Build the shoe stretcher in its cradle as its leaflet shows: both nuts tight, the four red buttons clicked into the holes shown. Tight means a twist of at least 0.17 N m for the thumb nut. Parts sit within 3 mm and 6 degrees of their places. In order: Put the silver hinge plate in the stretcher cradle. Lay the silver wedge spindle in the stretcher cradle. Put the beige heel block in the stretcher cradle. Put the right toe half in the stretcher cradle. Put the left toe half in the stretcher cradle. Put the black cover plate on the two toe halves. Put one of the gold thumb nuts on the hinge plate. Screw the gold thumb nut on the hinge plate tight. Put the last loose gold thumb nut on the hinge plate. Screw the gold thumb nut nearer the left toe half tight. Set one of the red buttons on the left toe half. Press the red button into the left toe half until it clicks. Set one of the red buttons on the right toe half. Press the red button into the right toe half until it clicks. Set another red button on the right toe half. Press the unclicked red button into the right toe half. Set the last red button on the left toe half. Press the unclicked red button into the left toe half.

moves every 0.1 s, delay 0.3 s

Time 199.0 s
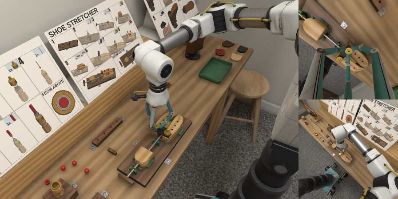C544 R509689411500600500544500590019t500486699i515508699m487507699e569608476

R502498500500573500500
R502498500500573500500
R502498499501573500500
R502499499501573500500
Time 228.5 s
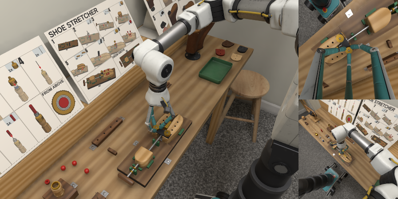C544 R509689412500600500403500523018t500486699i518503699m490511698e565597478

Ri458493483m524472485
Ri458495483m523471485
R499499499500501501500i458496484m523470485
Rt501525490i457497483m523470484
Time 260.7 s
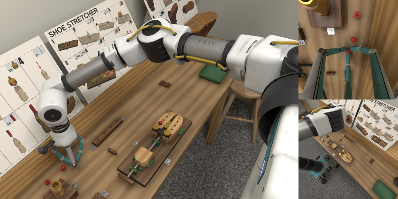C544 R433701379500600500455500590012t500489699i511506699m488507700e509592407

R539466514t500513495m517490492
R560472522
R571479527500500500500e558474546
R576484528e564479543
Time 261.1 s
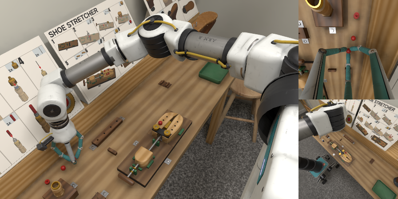C544 R434695380500600501455500589012t500489699i511506699m489507699e510588410

R577485529e567482538
R576486528e569486533
R575486527
R576487525
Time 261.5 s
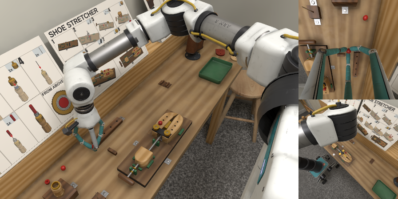C544 R455688389499600501455499589012t500490699i511506699m489507699e528579425

R576487524
R577487525t500512496m518491492
R577487526
R576486527
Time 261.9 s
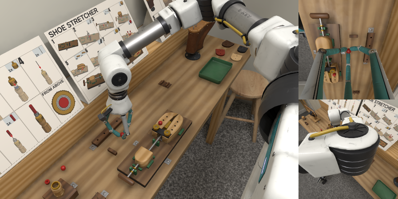C544 R480683399499600501455499590012t500490699i511506699m488507699e552574436

R576488526
R571496524i481491492m518491493
R563505521
R543517514
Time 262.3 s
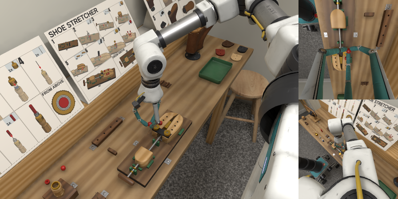C544 R506679408499600501455499589012t500490699i511506699m489507699e582573440

R523523508
R507519502
hold
hold
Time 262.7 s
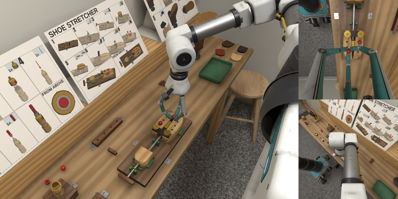C544 R526679416499600500455499590012t500490699i511506699m489507699e608575435

hold
hold
hold
R498502496503500501500
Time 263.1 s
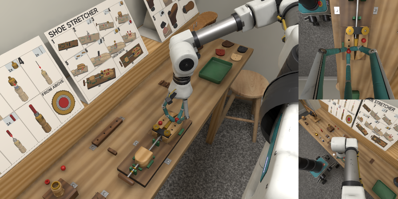C544 R529685417500600501455500589012t500490699i511506699m489507699e608576435

R497504493506500502500
R496507492507500502500e490499503
R497507493506500502500e491499502
Rt500511497i480492492m518492493
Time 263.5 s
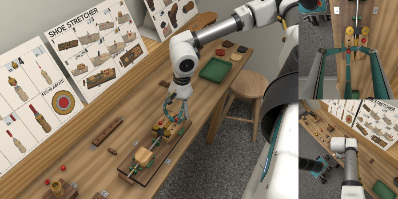C544 R529686417500600502455498589012t500490699i511506699m489507699e607576436

hold
hold
hold
hold
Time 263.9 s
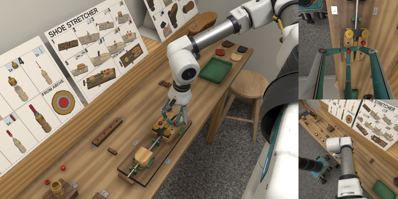C544 R528688416498600508455492589012t500490699i511506699m489507699e604576437

R500500498
R500502498
R500503498
R500503498
R500502498
hold
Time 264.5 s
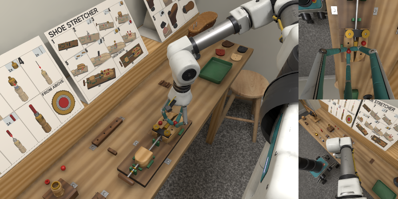C544 R528689416498600508456492589012t500490699i511507699m488507699e604576437

hold
hold
hold
R500500499
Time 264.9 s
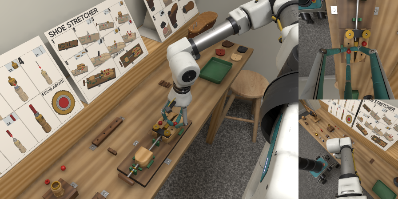C544 R528690415498600508456492589012t500490699i511507699m488507699e603576437

hold
Rm519492493
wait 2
Rt500505498i490496496m510496496
R501498498t500499500i499500500m500499500
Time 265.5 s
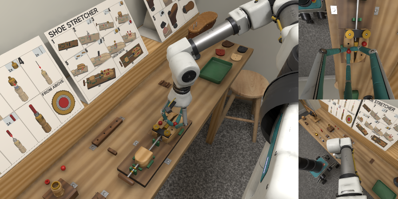C544 R527690416498600508456492589012t500490699i511507699m488507699e603576437

Ri501500500m499500500
Rt500498500i501501500m499501500
Rt500498500i502501500m499501500
Rt500497500i502501500m498501500
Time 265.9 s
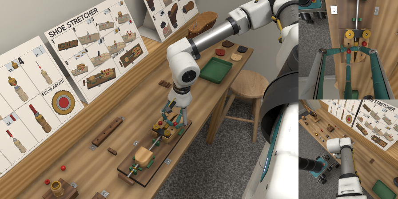C544 R528690415498600508456492589014t500489699i512508700m487508700e603576437

Rt500494500i504502500m496502500
Rt500494500m497501500
Rm499500500
hold
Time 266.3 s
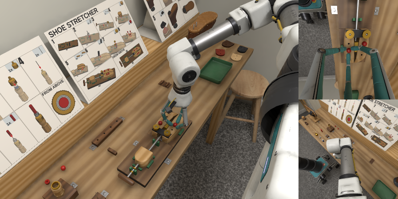C544 R528690415498600508456492589019t500486699i514509700m485509700e603576437

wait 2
R500497499
R500494499498500499500i500499500
R499491501495500498500
R499489502493500498500
R499490503494500498500
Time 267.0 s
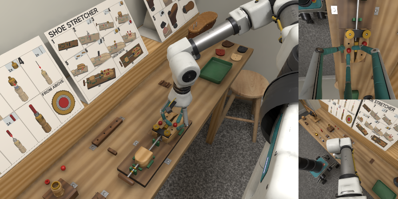C544 R528690415497600508456492589026t500481699i517510700m483510700e603576437

hold
hold
hold
R500499499
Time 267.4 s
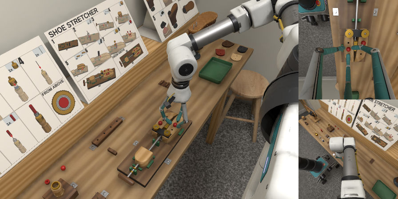C544 R527687416500600502455498589026t500481699i517509700m483510700e605576436

hold
Rt500502500i497499500m503499500
Rt500508500i495497500m505497500
Rt500510500
Rt500504500i495497500m504497500
Ri498499500m501499500
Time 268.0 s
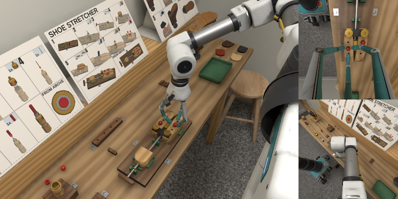C544 R527686416500600501455499589025t500481699i516509700m484509700e605576436

Rt500506497i490494496m510494496
Rt500502500i498499500m502499500
Rt500505498i492496497m507496497
Rt500511496i484491493m515492493
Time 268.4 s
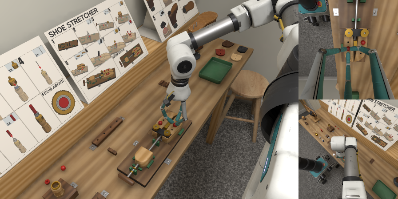C544 R527686416500600501455499589012t500489699i511506700m489506700e605576436

Rt500500501i498499500m501499500
Rt500505499i492495497m508496497
R500498498t500512495i484491492m516491493
Rt500498501i503502501m497502502
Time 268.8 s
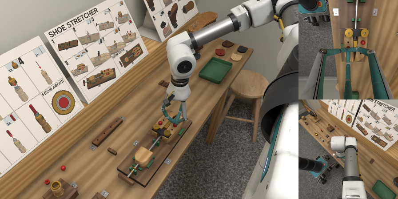C544 R527686416500600501455499589000t500494697i504502697m495502697e605576436

R500501498
R500505499
R500508499
R500507499
R500505499
Ri501501501
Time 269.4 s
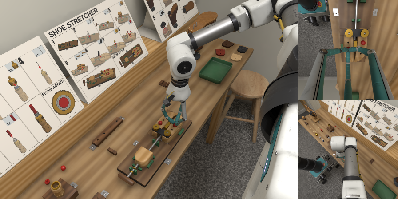C544 R527687416500600501455499589004t500491699i507504699m492504700e604576437

hold
Rt500499500
Ri502501501m501501500
hold
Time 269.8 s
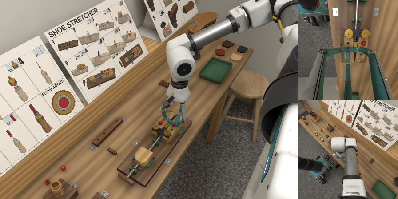C544 R527688416500600501455499589005t500491699i507504699m491504699e603576437

R500499499t500493500i507504501m495504500
R500493499t500486500i513508501m489508500
R500487499i512507500m488508500
R500482498t500495500i505503499m494503500
R501484498t500501500i499499499m499500500
R501490498m502498500
Ri498499500
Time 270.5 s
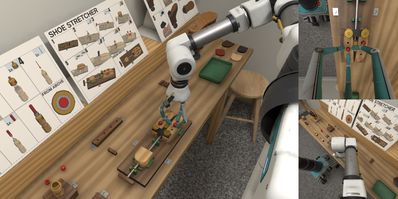C544 R527687416500600501455499589030t500478699i519511700m482511699e604576437

Rt500501500
hold
hold
R500488498
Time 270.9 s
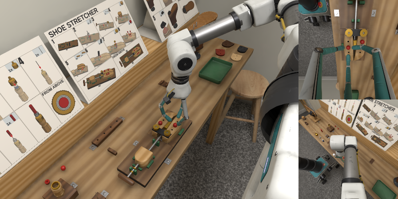C544 R527684416500600501455499589030t500479699i518510699m482511699e606575436

R497479497500499500500
R483475491500497500500
R467480484500495500500e466490510
R448491476500494500500
R437501472500494500500
R432507469500494500500
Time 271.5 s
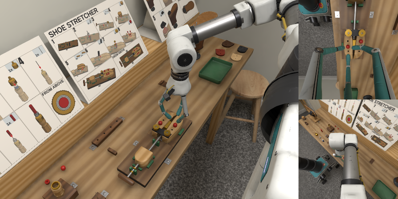C544 R527680416500600501455499589028t500480699i518510699m482510699e606575436

R431509468500493500500
R430509469500493501500
R429509469500493501500e423505490
R429510469500494501500e424507484
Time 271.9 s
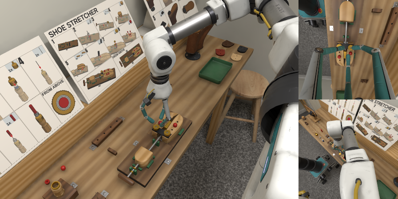C544 R507678407501600501448500586028t500480699i518510699m482510699e582572440

R429511469500494501500e426508479
R429512470500494501500
R429512471500493501500
R430510471500493501500
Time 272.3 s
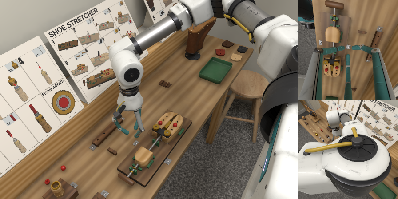C544 R484681397501600501442500581028t500480699i518510699m482510699e554573437

R431509471500493501500
R431508472500494501500
R431508472500494501500
R433509472500494501500
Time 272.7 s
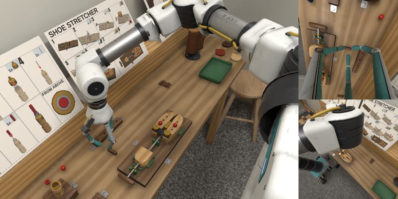C544 R460686387501600501436500577028t500480699i518510699m482510699e530577427

R438509473501494502500
R454513479
R471515487501497502500
R487513495
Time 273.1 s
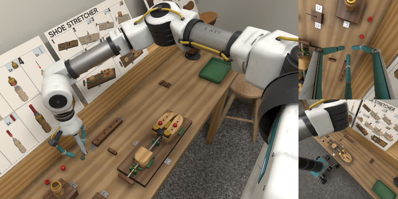C544 R437689378501600500431501572028t500480699i518510699m482510699e512583412

R495506499500499501500
hold
hold
hold
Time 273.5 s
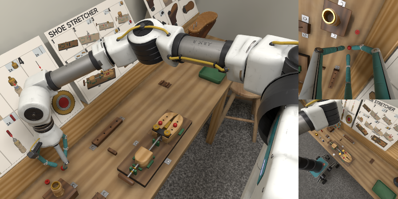C544 R424694373501600501428500569028t500480699i518510699m482510699e503589400

R500504500
R500510502
R500514502
R500514501
R500512500
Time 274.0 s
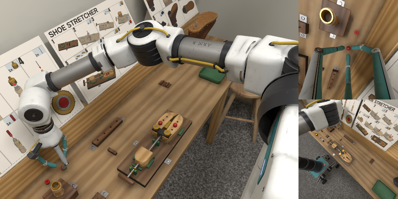C544 R424694373500600500427500569028t500480699i518510699m482510699e503590400

R501511499
hold
R500503499
hold
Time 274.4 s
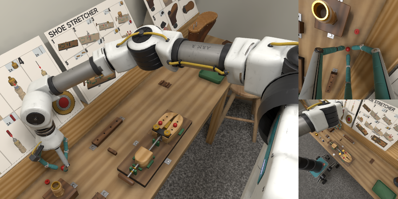C544 R423699374500600500427500569028t500480699i518510699m482510699e502593399

hold
hold
Rt500502500i498499500m501499500
Rt500504500i496498500m503498500
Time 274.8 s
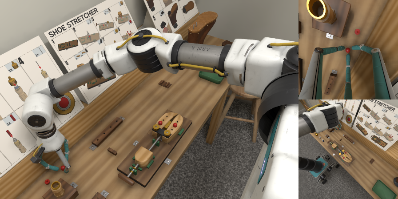C544 R423701374500600501427500569028t500480699i518510699m482510699e502594398

Rt500504500
Rt500504500i496498500m503498500
Rt500504500i497498500m503498500
Rt500504500i497498500m503498500
Rt500504500i497498500m503498500
Rt500499500i500499500m500501500
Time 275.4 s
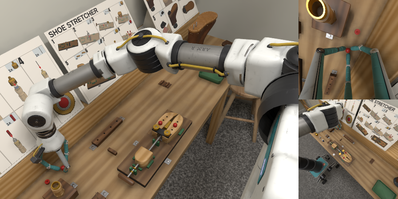C544 R423701374500600501427500569020t500484699i514508699m485508699e502594398

Rt500505498i494496497m506497497
Rt500510496i487493495m513493495
Rt500512496i486492494m514492495
Rm513492495
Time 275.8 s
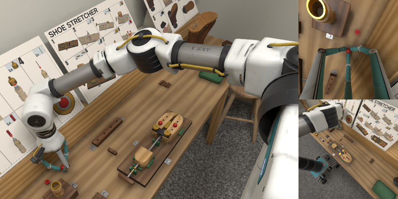C544 R423701374500600500427500569015t500487700i512507700m487507699e502594398

Rt500510497i486493495
Rm513491495
Ri486492494
Ri486492494m514491494
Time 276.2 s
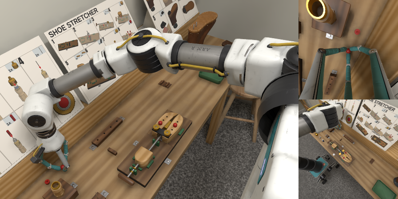C544 R423701374500600501427500569012t500489698i511506699m489507699e502594398

Rt500511496i485492494m515491494
R501493499
R501483499t500512496m516491494
R509473503500501500500
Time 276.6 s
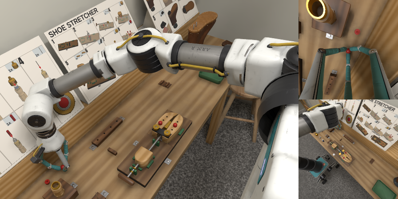C544 R423701374500600501427500569012t500488699i510506699m488506699e502594398

R524468509500503500500e517474528
R543471517500504500500
R559477523500504500500
R568484527500504499500
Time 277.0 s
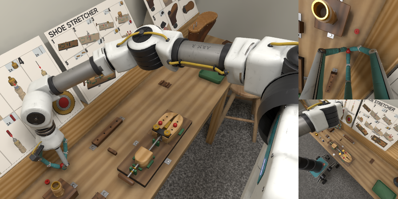C544 R424697374500600501427500569012t500489698i510506699m488507699e503591400

R571488530500505499500
R572489530500505499500
R572489529500505499500
R571488528500504499500
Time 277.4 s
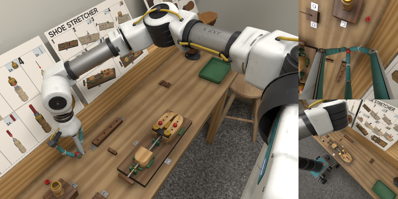C544 R440689381499600501431499572012t500489698i510506699m488507699e516582416

R569488528500504499500
R569489528499504499500e568488525
R569490528500504499500
R569489528500505499500t500511496i484492493m516489493
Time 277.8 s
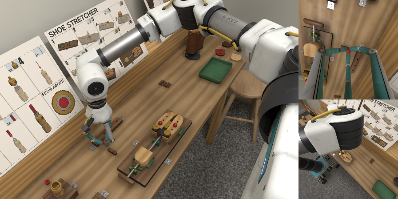C544 R464686392499600501435498576012t500489698i510506699m488507699e536577430

R570489528500505499500
R570488528500505499500
R570488528500504499500
R570489528500504499500
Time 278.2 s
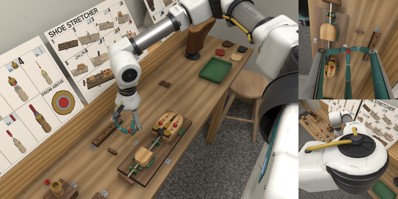C544 R484683401499600501438499578012t500489698i510506699m488507699e560573438

R569489528500504499500
R565494526500504499500
R558504523500504499500
R543515517500504499500
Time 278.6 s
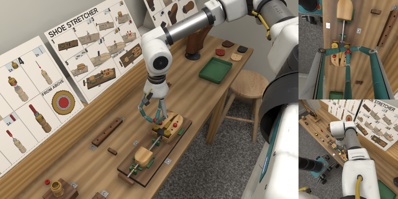C544 R507680412499600501442499582012t500489698i510506698m488506699e588573439

R524523509i485492494m517491493
R509521503
R502513500
hold
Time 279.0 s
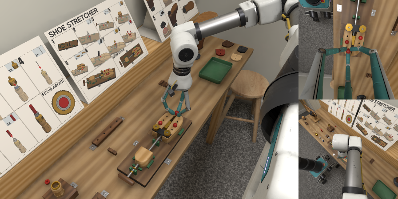C544 R530680422499600500447499584012t500489698i510506698m488506699e612575434

hold
hold
hold
R496501495503500501500
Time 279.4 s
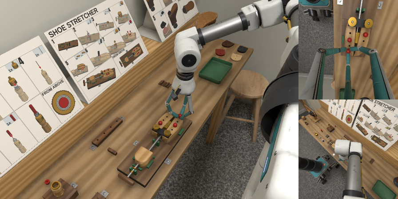C544 R532685423500600500447500585012t500489698i510506698m488506699e613576434

R493503492506500502500
R492505491506500503500
R493505494505500502500
R497504496
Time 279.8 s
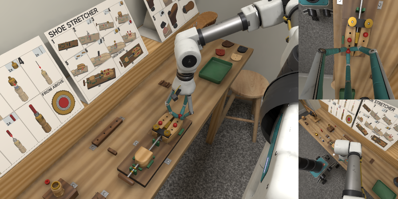C544 R532686423500600502447498585012t500489698i510506698m488506699e612576434

hold
hold
R500499498500500501500
hold
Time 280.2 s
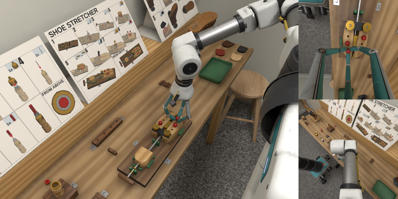C544 R530688421497600507448493585012t500489698i510506698m488506699e609576435

hold
hold
R501499499
R502501499
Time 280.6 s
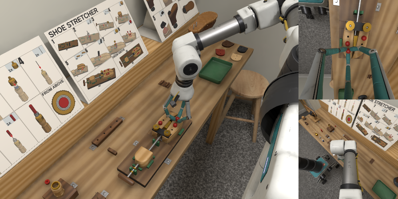C544 R530688421497600507448492585012t500489698i510506698m488506699e609577435

R502502499
R501502498
R500502498i484493494m518491493
R500502498
hold
